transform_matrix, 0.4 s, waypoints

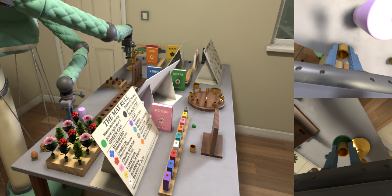R 816 309 171, 0 0 -100, -40 92 0, 26. L 255 -237 23, 0 0 -100, -44 -90 0, 27. Base. Camera 208 -1458 750, 36 81 -47, 92 -40 0
right matrix: -0.918 -0.396 -0.004 0.816 -0.396 0.918 -0.003 0.309 0.005 -0.001 -1.000 0.171; gripper: 0.026
left matrix: 0.900 -0.435 -0.001 0.255 -0.435 -0.900 -0.002 -0.237 0.000 0.002 -1.000 0.023; gripper: 0.027
base: 0.000 0.000 0.000

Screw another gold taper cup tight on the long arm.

right matrix: -0.868 0.496 0.004 0.817 0.496 0.868 -0.002 0.311 -0.004 0.000 -1.000 0.171; gripper: 0.017
left matrix: 0.904 -0.427 -0.007 0.255 -0.427 -0.904 0.000 -0.237 -0.007 0.003 -1.000 0.023; gripper: 0.017
